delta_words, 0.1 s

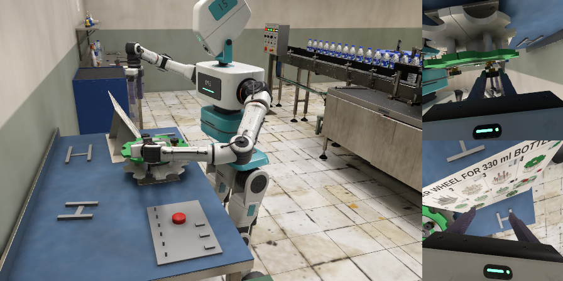R -387 441 1684, 0 100 0, 15 0 99, 98. L -270 522 1250, -30 26 92, -95 0 -31, 35. Base. Camera 699, 0 37 93, 100 -1 0

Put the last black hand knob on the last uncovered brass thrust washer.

R right 0 L down 5 close 35 B500500500
